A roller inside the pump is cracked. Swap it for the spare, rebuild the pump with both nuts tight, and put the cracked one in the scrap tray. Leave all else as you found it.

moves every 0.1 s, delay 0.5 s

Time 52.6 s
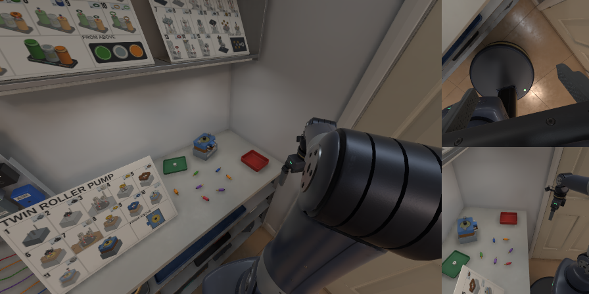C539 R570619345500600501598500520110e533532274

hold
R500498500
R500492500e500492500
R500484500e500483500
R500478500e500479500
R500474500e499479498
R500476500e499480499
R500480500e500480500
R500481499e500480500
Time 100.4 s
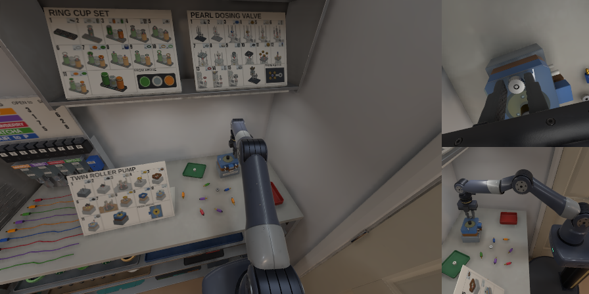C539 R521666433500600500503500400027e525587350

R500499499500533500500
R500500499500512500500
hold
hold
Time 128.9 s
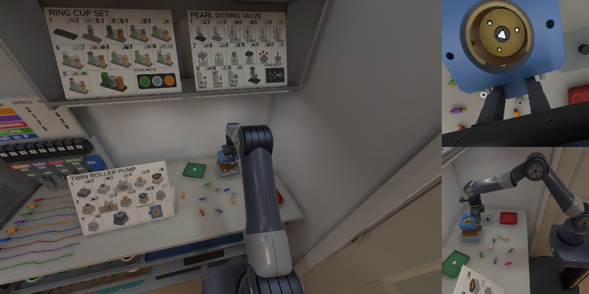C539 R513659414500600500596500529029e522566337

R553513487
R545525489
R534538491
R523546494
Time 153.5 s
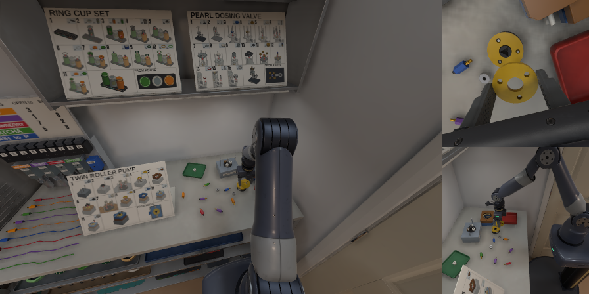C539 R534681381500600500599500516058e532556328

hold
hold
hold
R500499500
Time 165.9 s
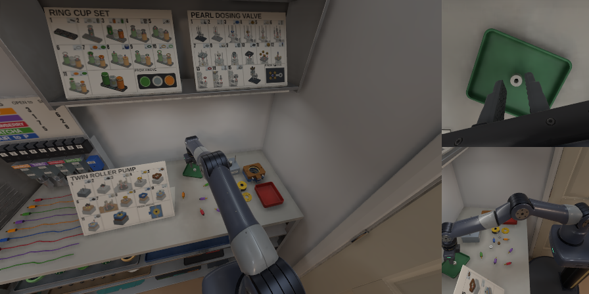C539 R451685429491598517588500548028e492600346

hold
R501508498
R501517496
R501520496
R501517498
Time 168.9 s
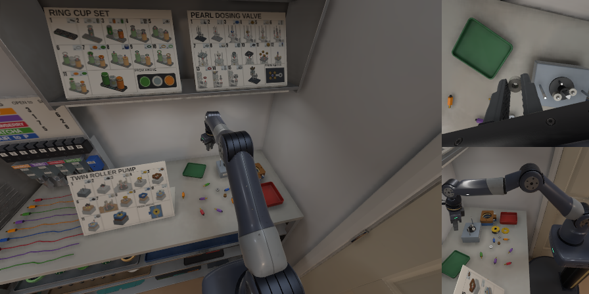C539 R485648431486598515574501567018e514573341

R503528499
R501514499
hold
hold
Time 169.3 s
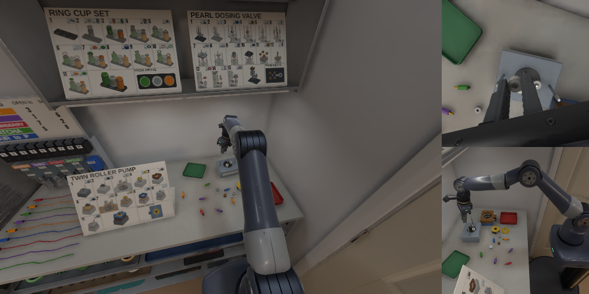C539 R504661432485598513568501573018e521578345

hold
hold
hold
R500499499
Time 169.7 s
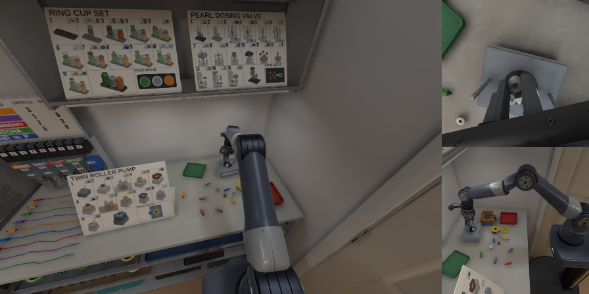C539 R505671432485598514568500574018e522580346

hold
hold
R500499499
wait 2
R500501499
R500503499
R500504499
R500505499
R501505499
R501505499
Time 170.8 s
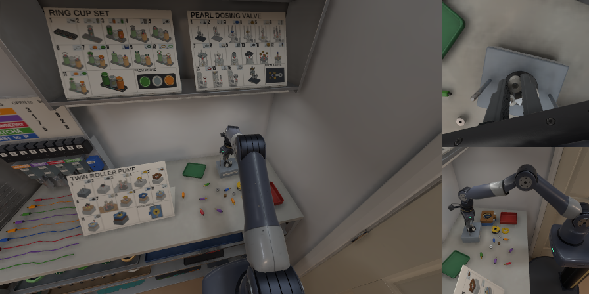C539 R505671432485598514568500573018e521580346

R500505499
R500505499
R500504499
R501504499
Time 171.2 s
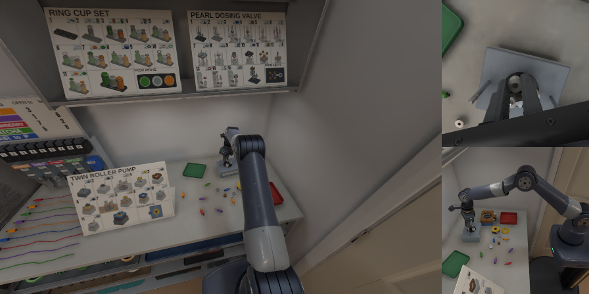C539 R505674432485598514568500574018e521581347

R501505499
R501505499
R500503499
R500501499
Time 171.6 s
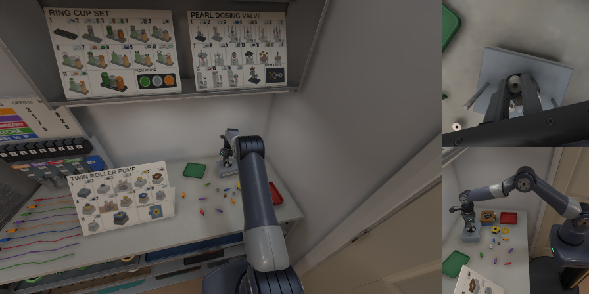C539 R505676432485598514568500574018e521583348

hold
hold
R500501499499500501510
hold
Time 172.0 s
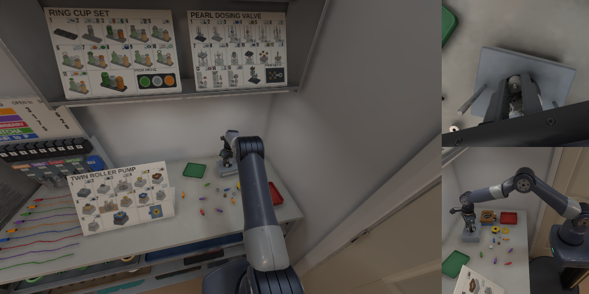C539 R505678432485598514568500574018e521584348

R501501499500500500500
hold
R500490499
R500474499
R501459498
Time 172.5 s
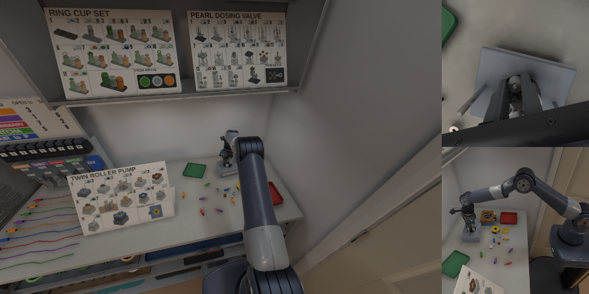C539 R505679432485598513568501574023e521584348

R503448496500501500500
R509461484499505499500
R519490466497510497500
R526514453496514497500
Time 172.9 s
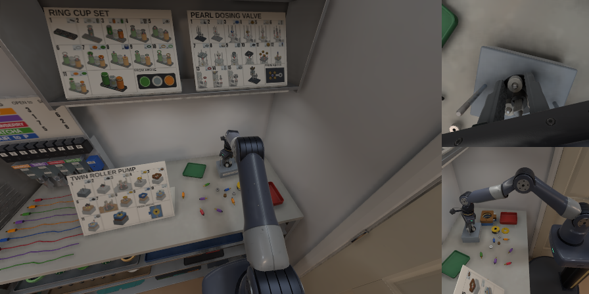C539 R505676432485598513568500573028e521582347

R527521451496515497500
R527523450496515497500
R527523450496515497500
R527523450495516497500
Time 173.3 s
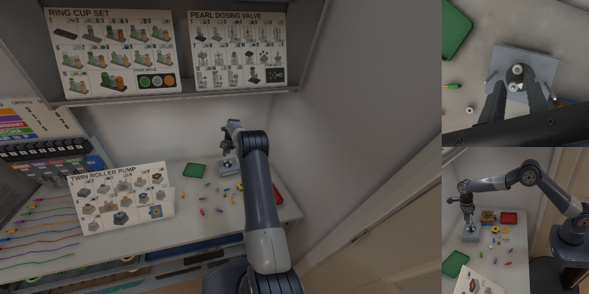C539 R507659427487598513572500570028e523569339

R526522451495515498500
R526523451495515498500
R525523453495515498500
R520525462496512499500
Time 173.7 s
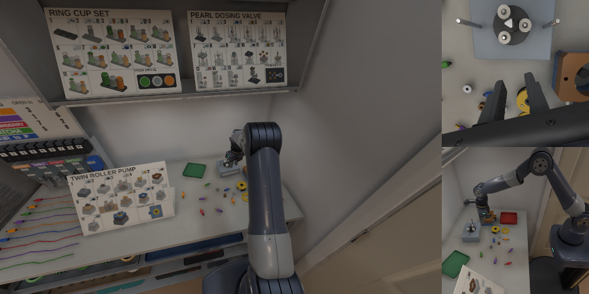C539 R519669406494599510586500551028e527559331

R512525477497506499500
R505519489498502499500
R501509496
hold
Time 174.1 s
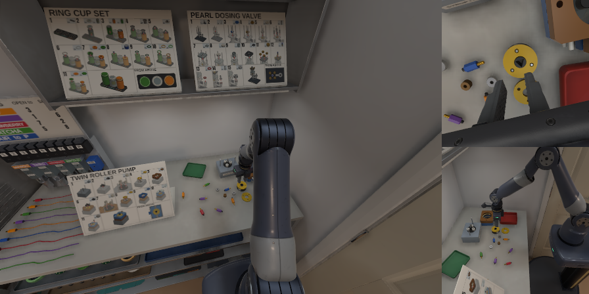C539 R531679385499600503595500530028e531556328

hold
R500501500501500500540
R500502500501501500540
R500502500500501500540
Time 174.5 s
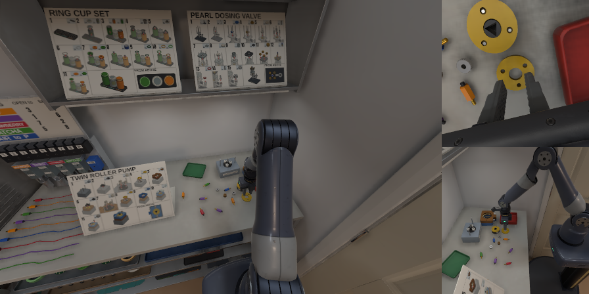C539 R535689376500600500598500521028e533558330

R500503500500500500532
R500504499
R501505499
R501511500
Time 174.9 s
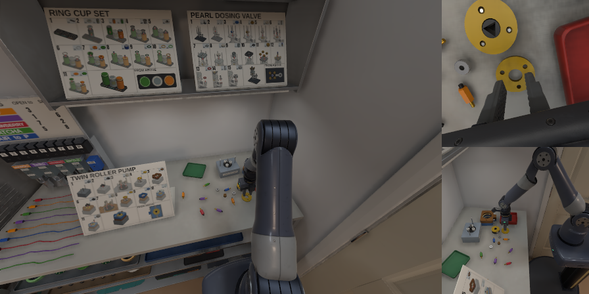C539 R535689377500600500598500521037e533559331

R500516500
R500512499
hold
hold
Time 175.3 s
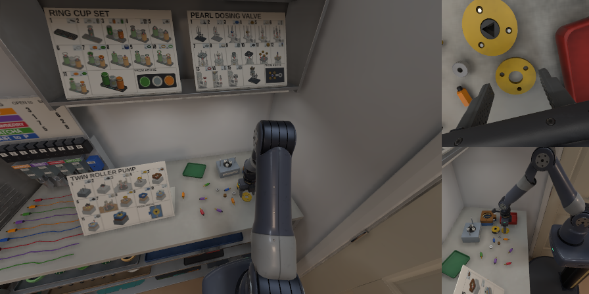C539 R535691377500600500598500521069e533560332

hold
R500499499500500500483
hold
hold
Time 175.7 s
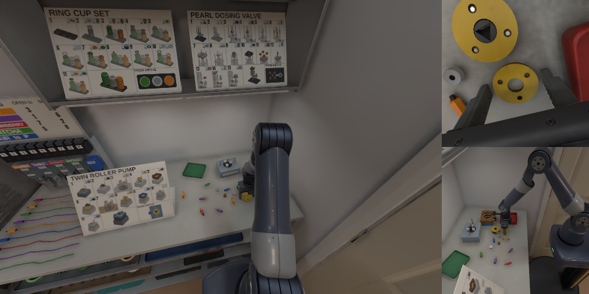C539 R535696377500600500598500521069e533563335

hold
hold
hold
R500491500500500501490
R500477499
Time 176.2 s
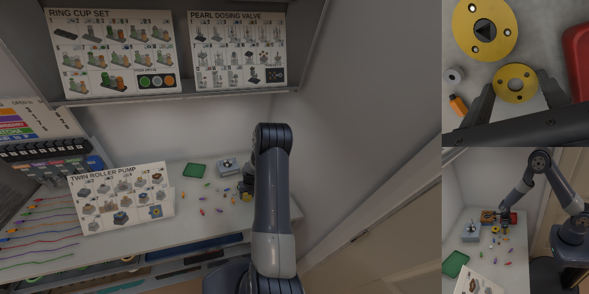C539 R535696377500600500598500521059e533563335

R499466505500500500500
R495459517
R490461529500502500500
R486467539500504500500
R484473544501506500500
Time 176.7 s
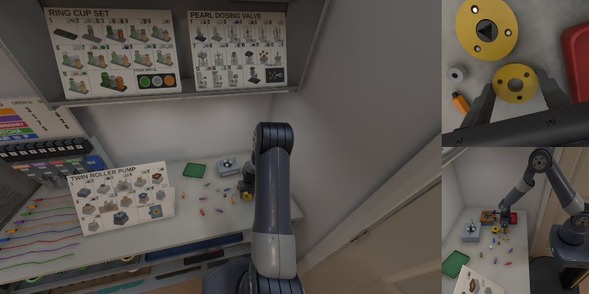C539 R535691377499600500598501521058e533560332

R481475547501508500500
R480477546501510500500
R479478545502512500500
R478478545502513500500
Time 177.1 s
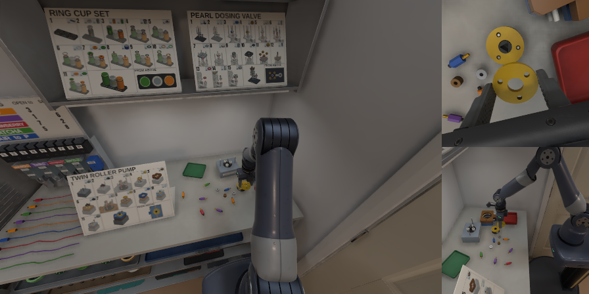C539 R531675389500600500598500518058e530556328

R477478545501513500500
R476486541500513500500
R476499532499511501500
R481510521499508501500
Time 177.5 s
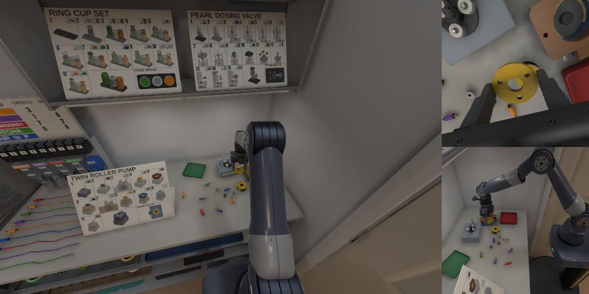C539 R522665409500600502600500502058e526563335

R490519508
R497517501500501500500
R500508499
hold
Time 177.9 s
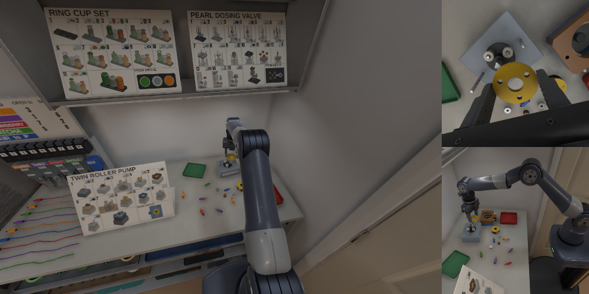C539 R511659427500600501599500484058e521578345

hold
R501501499
R501503499
R501504499
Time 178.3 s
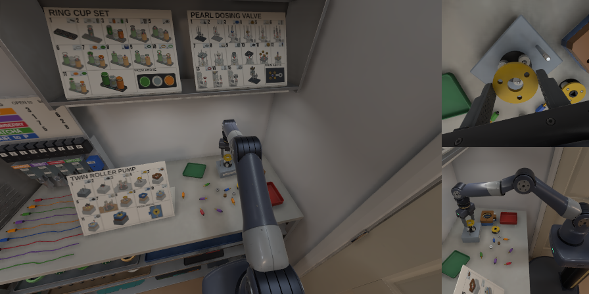C539 R509666429500600500598500480058e519584348

R501504499
R501505499
R501505499
R500504499
R500504499
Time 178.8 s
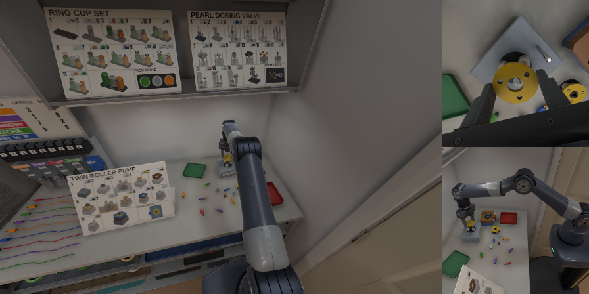C539 R509667429500600500598500480058e519584348

R500504499
R501504499
R501504499
R501504499
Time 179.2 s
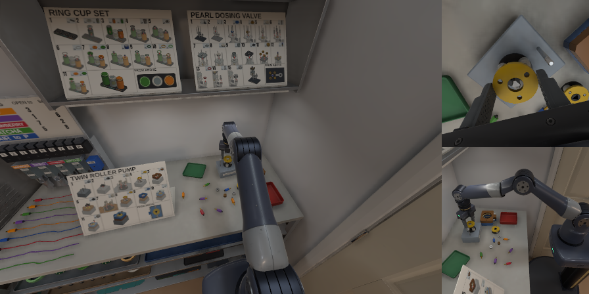C539 R509669429500600500598500480058e519585348

R500505499
R500505499
R500505499
R501504499
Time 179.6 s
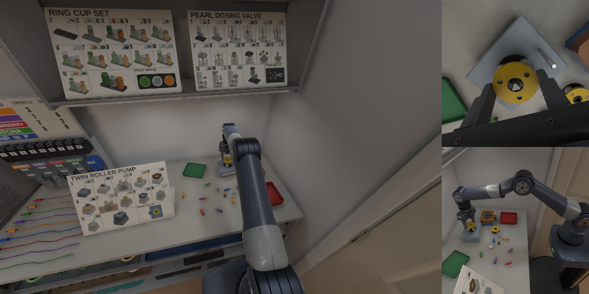C539 R509671429500600500598500480058e519586349

R501504499
R500504499
R500504499
hold
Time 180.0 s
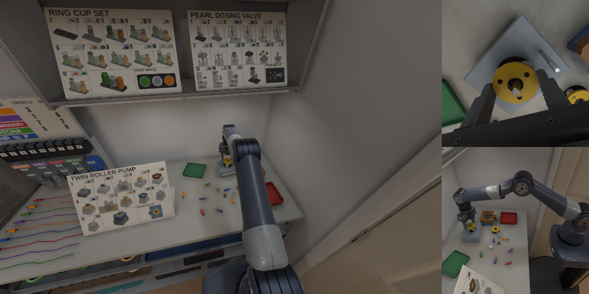C539 R509674429500600500598500480058e519587349

R501501499
hold
hold
R500499499
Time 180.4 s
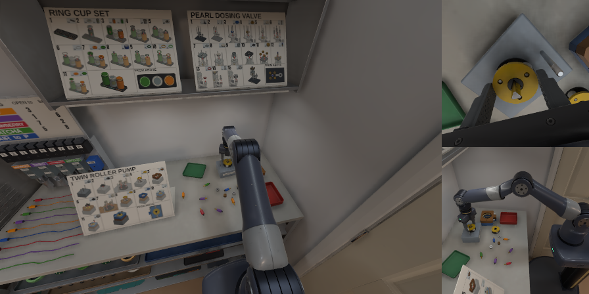C539 R509676429500600500598500480058e519588350

hold
hold
hold
R501499499500500500512
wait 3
R500494499
R500480499
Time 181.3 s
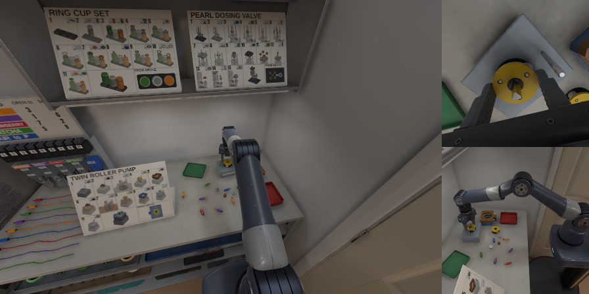C539 R509676429500600500598500480058e519588350

R503465498
R508456495500498500500
R518462490500495500500
R534486482500490500500
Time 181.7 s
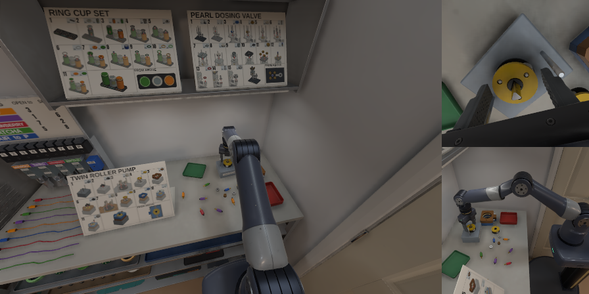C539 R509676429500600500598500480070e519587349

R546508476500486500500
R551516473500485500500
R550516473500485500500
R549516474500485500500
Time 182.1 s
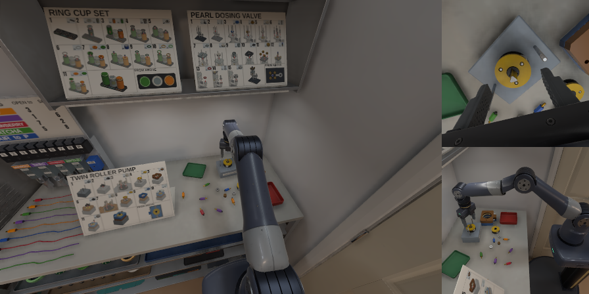C539 R511660428500600500598500482070e521578345

R549516474500485500500
R547516475500486500500
R540519478499488500500
R524521486500493500500
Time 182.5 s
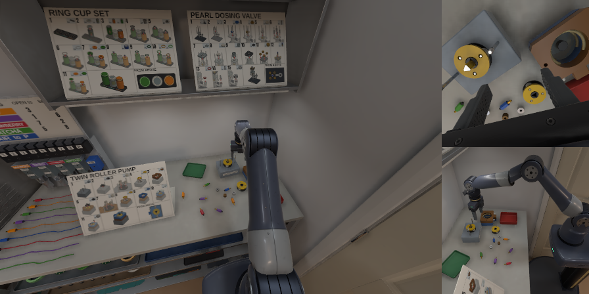C539 R531663418500600500600500503070e532569339

R511519493500497500500
R504510497
hold
hold
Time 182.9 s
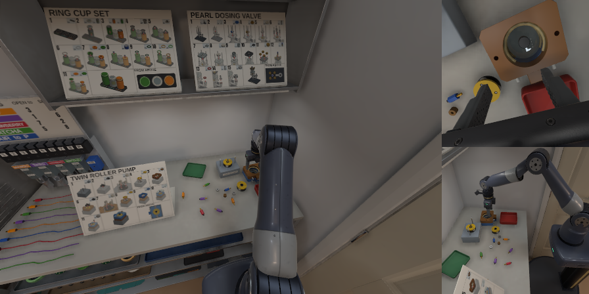C539 R552671407499600500597500525070e542566336

hold
hold
R500501499500500500468
R500502499
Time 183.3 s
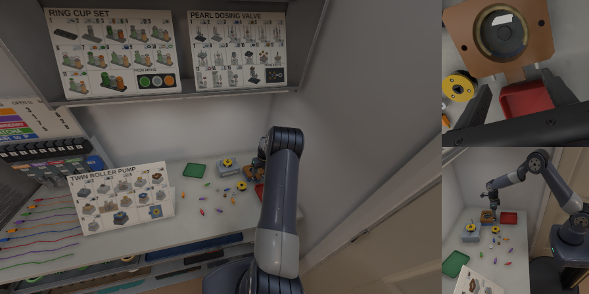C539 R557678404499600500596501529070e544568337

R500503499
R500504499
R499507499
R499511499
R500516499
R500518499
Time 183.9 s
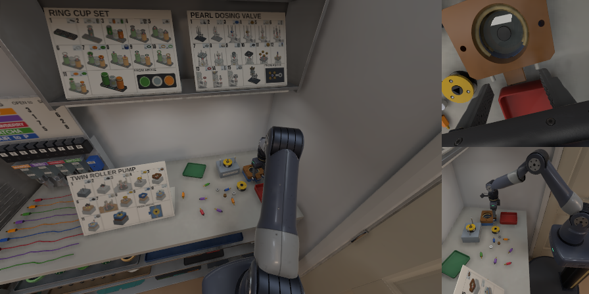C539 R557678405499600500596501529057e544569338

R500511499
R500503499
hold
hold
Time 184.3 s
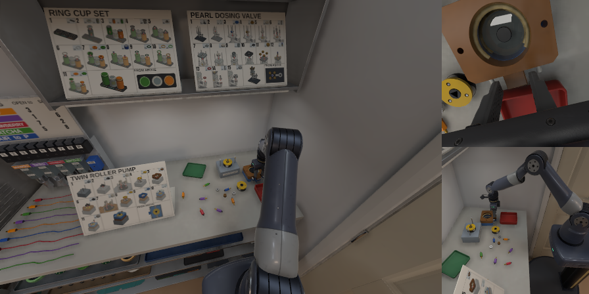C539 R556683405499600500596501529038e544571340

R500499499500499499462
hold
R500499499501500500500
hold
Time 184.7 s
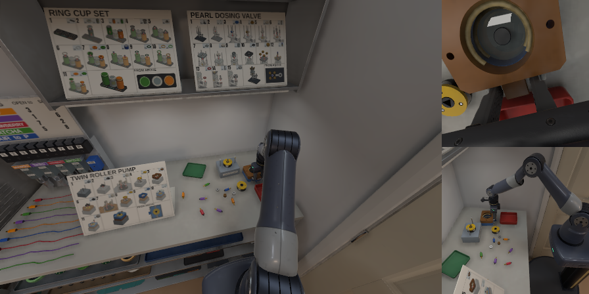C539 R556687404499600500596501529038e544573341

R501496499
R500481499
R499464500
R494449501
R486443502
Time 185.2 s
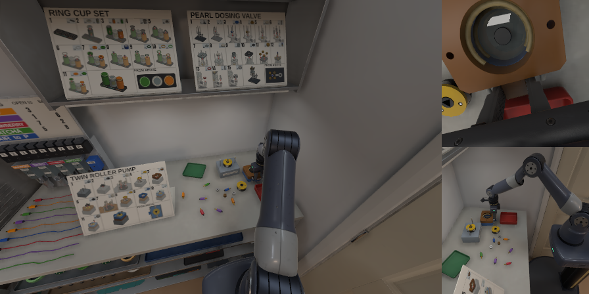C539 R556687404500600500595500530029e544573341

R472449506
R459461509
R448476511
R443488513
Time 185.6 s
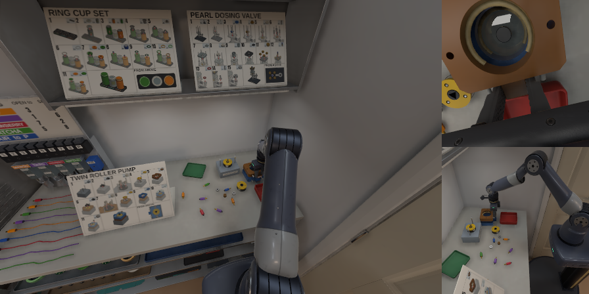C539 R556677404500600500595500530029e542566336

R441496514
R446500512
R459506508
R476512505
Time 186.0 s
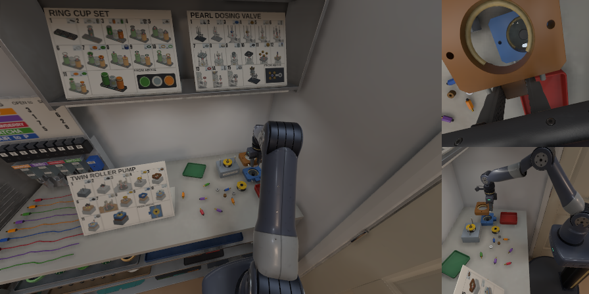C539 R542657408500600500595500530029e534560332

R490508502
R498502500
hold
hold
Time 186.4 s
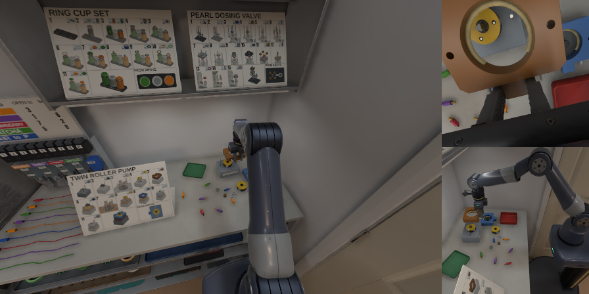C539 R517656413500600500595500530029e523565336

R501500499
R501502499
R501503499
R501503500
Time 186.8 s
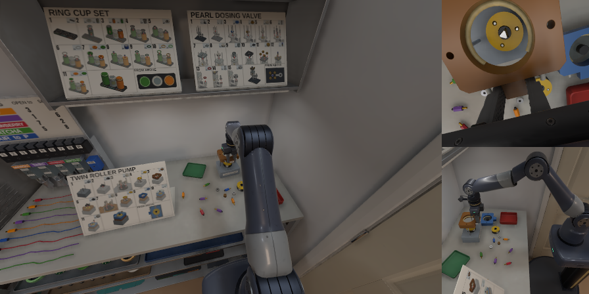C539 R513660414500600500595500530029e522566337

R501504500
R500504499
R500503499
hold
